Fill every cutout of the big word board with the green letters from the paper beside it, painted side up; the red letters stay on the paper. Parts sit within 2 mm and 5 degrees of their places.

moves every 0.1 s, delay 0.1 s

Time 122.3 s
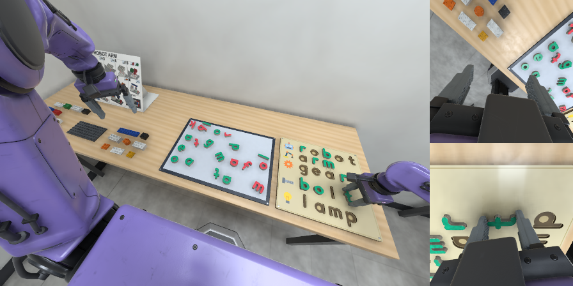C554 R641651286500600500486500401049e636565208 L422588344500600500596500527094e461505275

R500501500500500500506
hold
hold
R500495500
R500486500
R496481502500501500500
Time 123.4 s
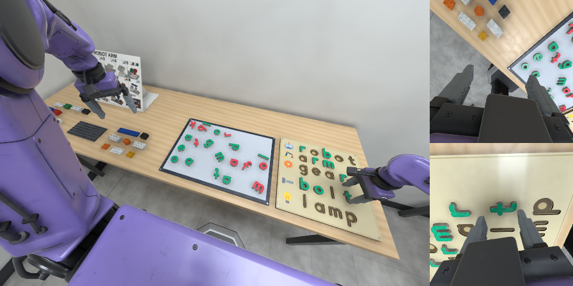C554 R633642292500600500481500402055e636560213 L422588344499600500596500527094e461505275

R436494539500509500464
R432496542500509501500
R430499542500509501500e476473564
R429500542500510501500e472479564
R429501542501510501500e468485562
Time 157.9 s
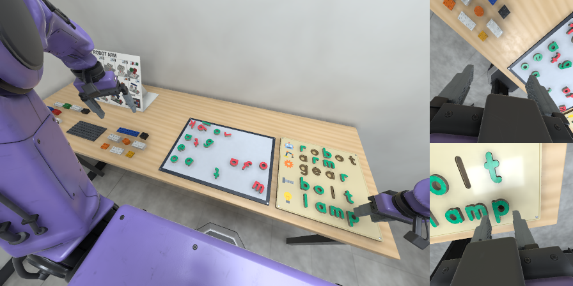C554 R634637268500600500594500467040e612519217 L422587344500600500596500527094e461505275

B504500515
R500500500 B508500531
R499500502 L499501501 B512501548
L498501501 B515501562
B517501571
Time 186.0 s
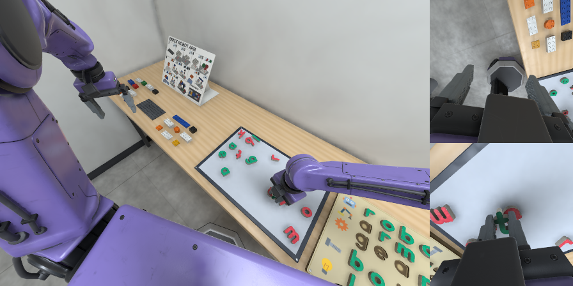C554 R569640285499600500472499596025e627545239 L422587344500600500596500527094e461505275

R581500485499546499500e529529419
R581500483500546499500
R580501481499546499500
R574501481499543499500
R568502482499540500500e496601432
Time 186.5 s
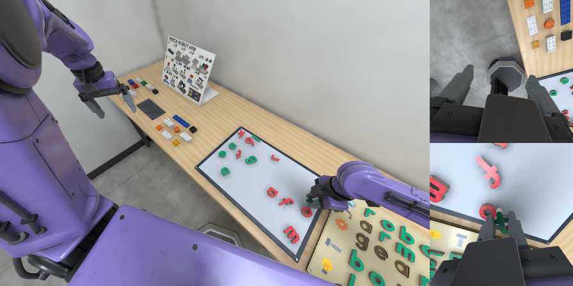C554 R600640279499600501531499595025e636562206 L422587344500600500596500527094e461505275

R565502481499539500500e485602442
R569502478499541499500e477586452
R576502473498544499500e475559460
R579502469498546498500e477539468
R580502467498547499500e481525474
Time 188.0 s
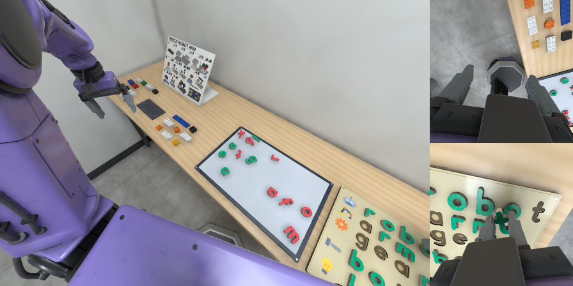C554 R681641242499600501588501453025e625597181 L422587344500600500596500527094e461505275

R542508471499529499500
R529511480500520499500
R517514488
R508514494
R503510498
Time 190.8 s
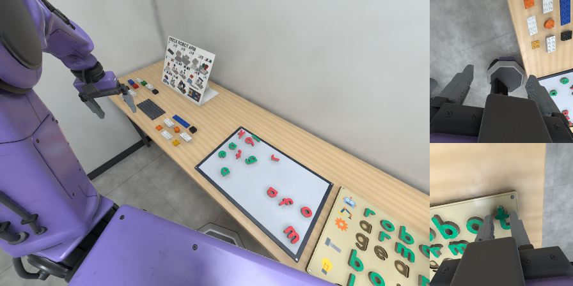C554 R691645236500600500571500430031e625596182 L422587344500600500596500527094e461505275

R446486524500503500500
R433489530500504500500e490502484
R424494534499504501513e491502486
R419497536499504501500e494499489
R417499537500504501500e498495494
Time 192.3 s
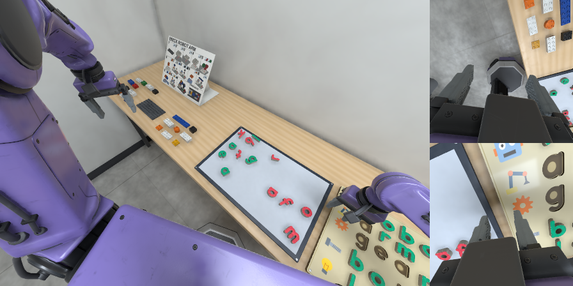C554 R607640275501600500560499420044e636573200 L422587344500600500596500527094e461505275

R416501536500504502500
R416501536501504501500e480443603
R415501536501504501500e468456601
R414500536501504502500e458468596
R414500537501504502500e450477589
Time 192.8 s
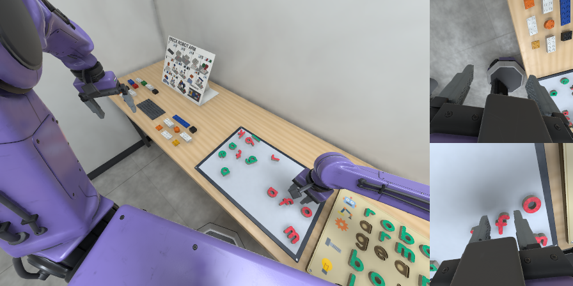C554 R574640291502600499555499417044e629551239 L422587344500600500596500527094e461505275

R414500537501504502500e443484582
R414501537501504502500e438491574
R414501536501504502500e434496566
R414502537501504502500e431502558
R418504535501504501500e431507550
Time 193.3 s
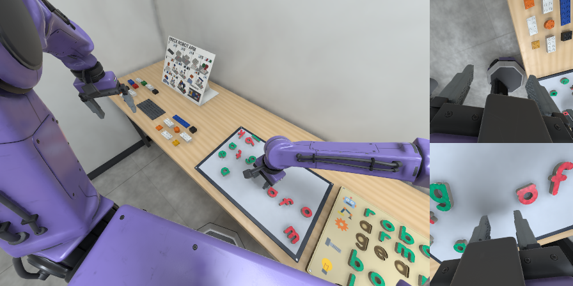C554 R546641304501600500551499414044e606547268 L422587344500600500596500527094e461505275

R424507533501504501500e433512542
R435511528e442515533
R449513521500502501500e454516524
R466512514
R481508508501501501500
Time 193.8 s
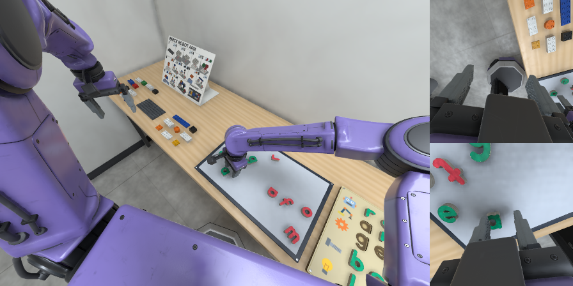C554 R520644315501600499547499412044e586552281 L422587344500600500596500527094e461505275

hold
hold
hold
hold
R500508500
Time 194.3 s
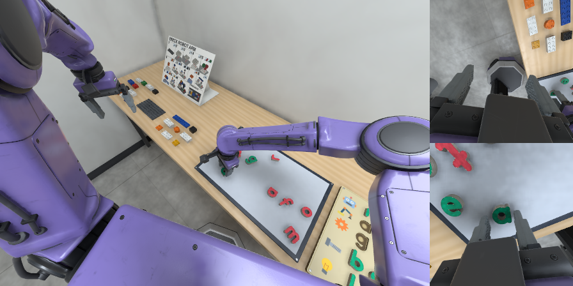C554 R517645316500600500547500412044e583553282 L422587344500600500596500527094e461505275

R500514501
R500516500
R500512500
hold
R500503500500500500488
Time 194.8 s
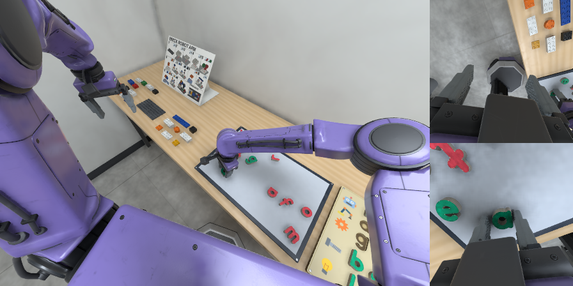C554 R517650316500600500547500412044e583555282 L422587344500600500596500527094e461505275

hold
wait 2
R500499500
R500492500
R501485499e505494497
R507480497500499500500
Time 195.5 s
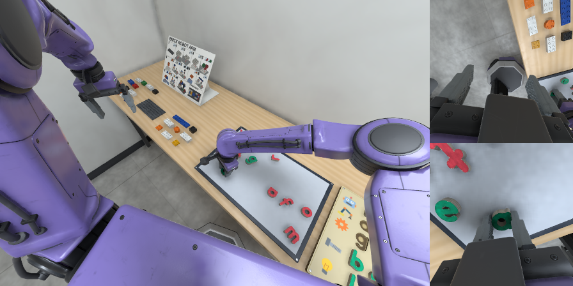C554 R517648317500600500547500412034e583554282 L422587344500600500596500527094e461505275

R516481493500498500500
R531482487500497500500
R546484481500496500500e544485477
R561488474500496500500e556488469
R571492469499495500500e565492460
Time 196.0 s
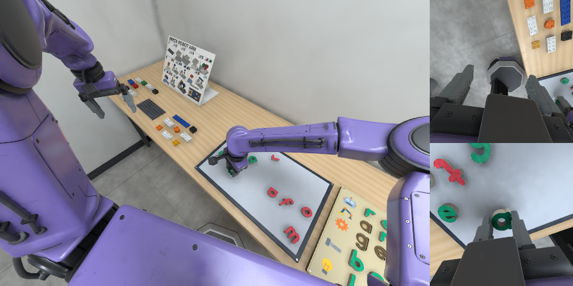C554 R529641312500600501550501413034e595549276 L422587344500600500596500527094e461505275

R578495466499495500500e568496452
R580498464499494500500e567500444
R581499464499494500500e565505436
R581500464499494499500e561511429
R581500464499494499500
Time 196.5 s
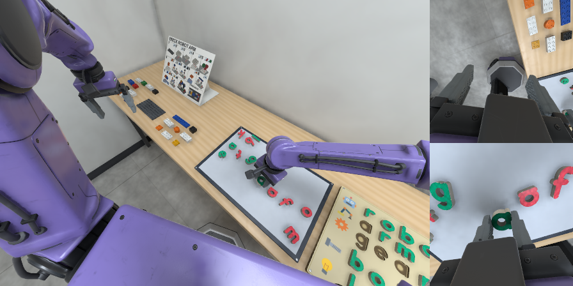C554 R559640298499600500556501417034e620549254 L422587344500600500596500527094e461505275

R581501464500494499500
R581501464500494499500e541528408
R581501463499494499500e532539404
R580501464499495499500
R580501464499495499500
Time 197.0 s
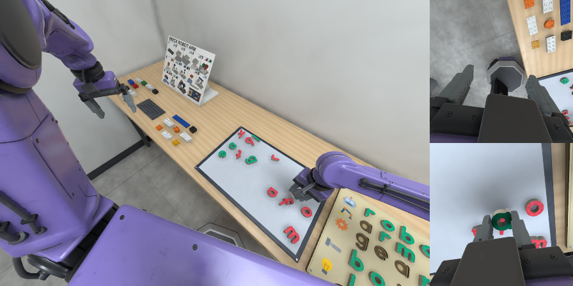C554 R589640285499600501562501422034e636560219 L422587344500600500596500527094e461505275

R581501464499494499500
R581502464499494499500
R581503463498494499500e479559431
R580504463498494499500e475549445
R577506465498495499500e476538457
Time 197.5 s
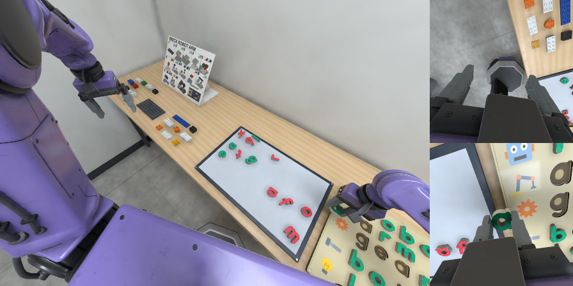C554 R619640272499600501568502427034e631584188 L422587344500600500596500527094e461505275

R570507468499495499500
R557509474
R543511480499497499500
R527514487
R514517493
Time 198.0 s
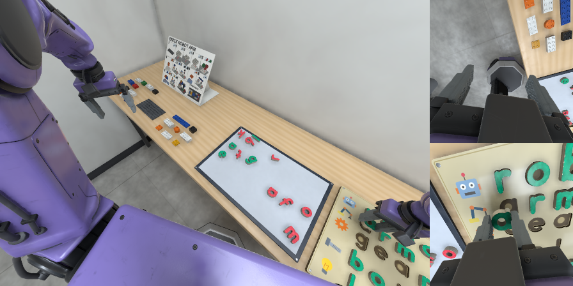C554 R640644262499600501572501431034e625593179 L422587344500600500596500527094e461505275

R505514497
hold
hold
hold
hold
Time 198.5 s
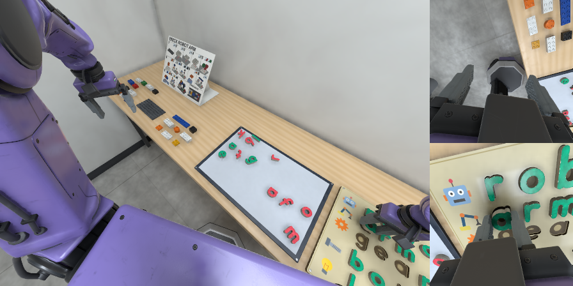C554 R642647261500600500572500431034e625593179 L422587344500600500596500527094e461505275

R500503500500501500492
R501505500500502500500
R501508500
R500509500
R500507500
hold
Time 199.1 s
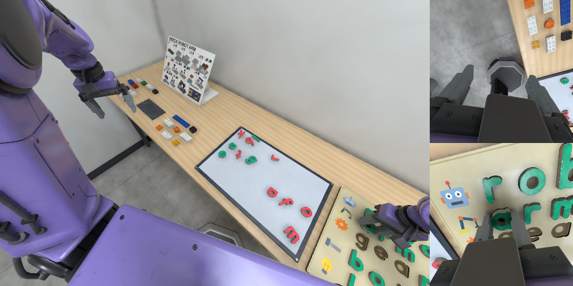C554 R642649261500600500571500429034e625594179 L422587344500600500596500527094e461505275

hold
hold
R500501500500500500515
R500501500500500500506
hold
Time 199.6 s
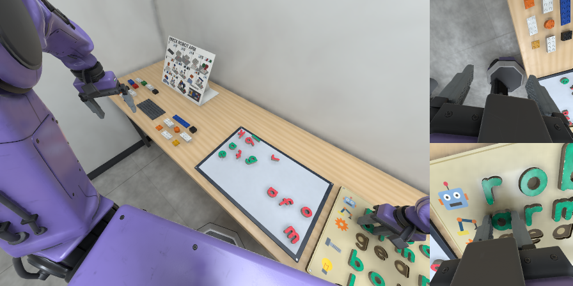C554 R642650261500600500571500429049e624594179 L422587344500600500596500527094e461505275

hold
R500498500
R500491500
R499483501500501500500
R494480504e503496503
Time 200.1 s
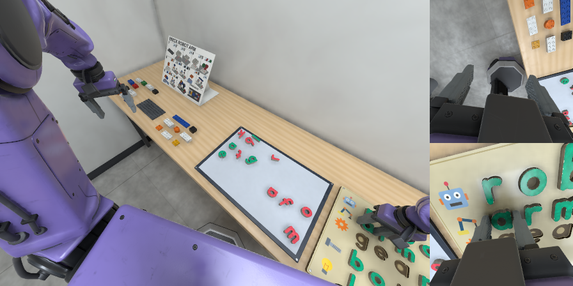C554 R642648261500600500571500429040e625593179 L422587344500600500596500527094e461505275

R487480510500502500500e506493507
R474482519500504500500e511488514
R462484528500506500500
R450488537500507500500
R441492543500508500504
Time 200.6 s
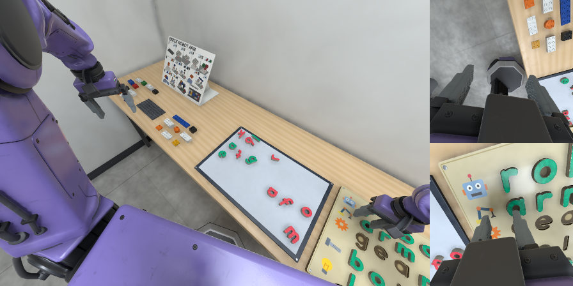C554 R632642269500600500567500426040e629587185 L422587344500600500596500527094e461505275

R436495547500508500500
R433498548500509501500
R432499548500509501500
R432500549500509501500
R432500549501509501500e489447587
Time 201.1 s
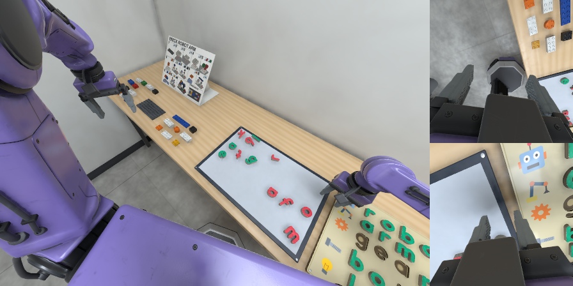C554 R608640287501600499558499418044e636564212 L422587344500600500596500527094e461505275

R431500550501509501500e480458587
R431500550501509501500e472469584
R430500550501508501500e465476581
R430500550501508501500e460483576
R430500550501508501500e455489571
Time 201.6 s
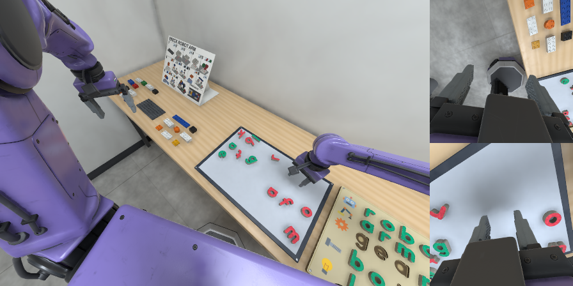C554 R580640308501600499547498412044e626550244 L422587344500600500596500527094e461505275

R430501550501509501500e451494566
R431503550502509501500e448500561
R435506547502508501500
R442510542501508501500
R453512534501506501500
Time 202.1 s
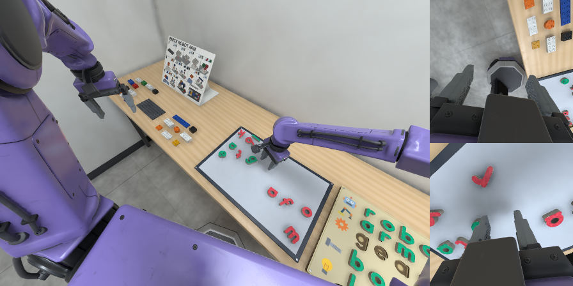C554 R559642324501600499538499407044e607549268 L422587344500600500596500527094e461505275

R466513525501505501500e470513525
R480510515
R490506508
hold
hold
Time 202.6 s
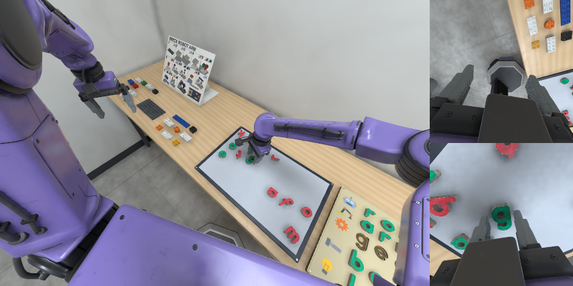C554 R550645331500600500534499406044e599553275 L422587344500600500596500527094e461505275

hold
R500507500
R500513499
R500515499
R500512500
hold
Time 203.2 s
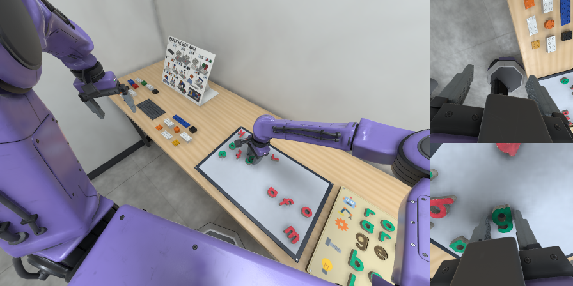C554 R550649331500600500534500406044e599555276 L422587344500600500596500527094e461505275

R500503500500500500487
hold
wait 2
R500499500
R500492500
R501485499
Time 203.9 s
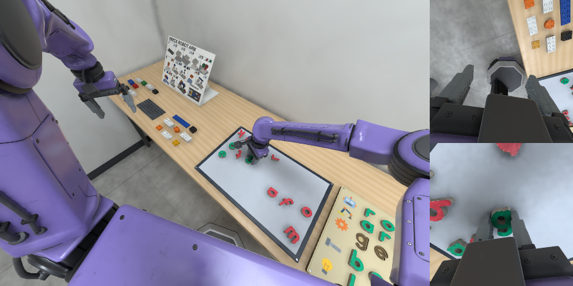C554 R550650331500600500534500406034e599555276 L422587344500600500596500527094e461505275

R505480494500499500500
R513480487500498500500e518488485
R526482476500495500500e530488476
R538484464500493500500e541488465
R550488453500492500500e550489453
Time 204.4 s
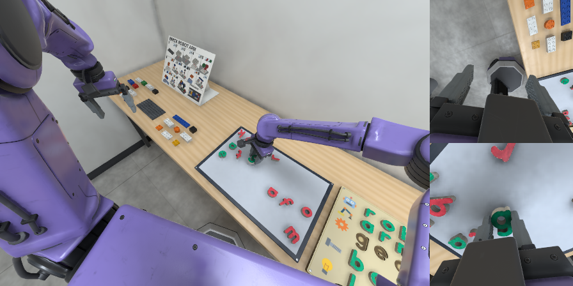C554 R554643327500600500536500407034e606550269 L422587344500600500596500527094e461505275

R559491444500491500500e555493442
R564495438499490500500e557499432
R566498436499490500500e554506424
R567500435499490500500e550515415
R567500435499490499500e544525407
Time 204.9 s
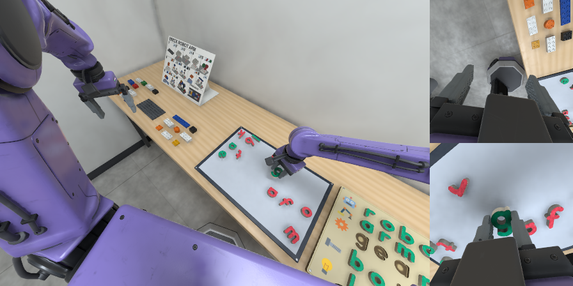C554 R577640306500600501547501412034e627550243 L422587344500600500596500527094e461505275

R566500435499489499500e536537399
R566500435499489499500e525555392
R565501435498489500500
R565502436498489500500
R564503436498489500500
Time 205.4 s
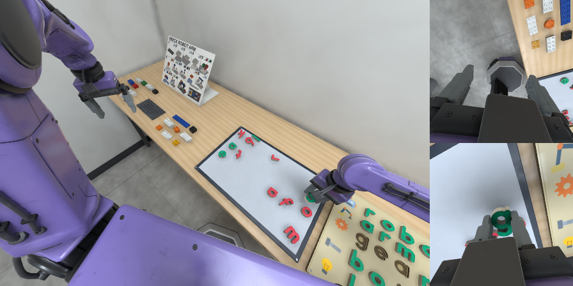C554 R602640281499600501559502419034e636572201 L422587344500600500596500527094e461505275

R564504437499489499500
R562506439499490498500
R557508442498491498500
R547510452
R536512464498495499500
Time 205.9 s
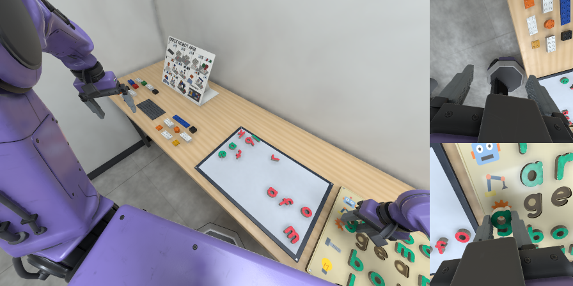C554 R625641259499600502570502428034e618600174 L422587344500600500596500527094e461505275

R522515478
R512517488e488512495
R505514495e493509498
Re496507500
hold
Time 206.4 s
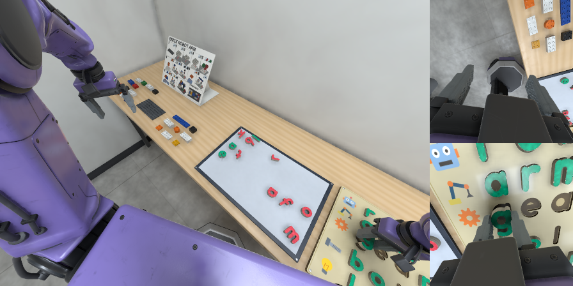C554 R632646251500600500572500431034e613605170 L422587344500600500596500527094e461505275

hold
hold
R500503500500500500492
R500506500
R500509500
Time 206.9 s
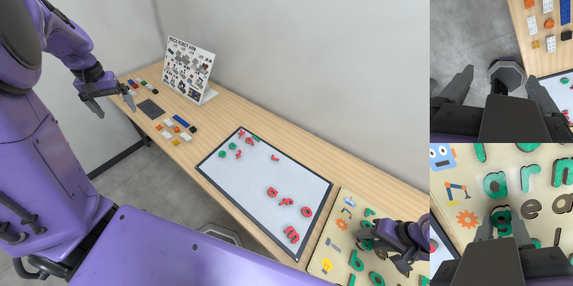C554 R632647251500600500572500431034e613605170 L422587344500600500596500527094e461505275

R499510499
R499507499500499500504
R500504500
hold
R500501500500500500500
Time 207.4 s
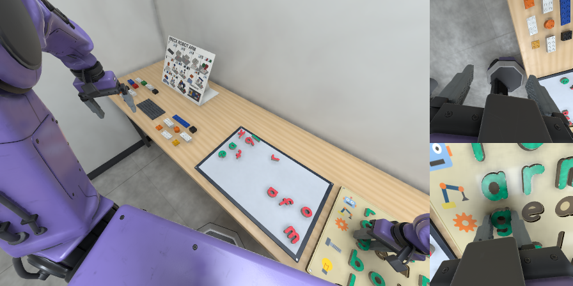C554 R632650251500600500573500431034e612606170 L422587344500600500596500527094e461505275

hold
hold
hold
hold
R500501500500500500514
R500501500500500500506
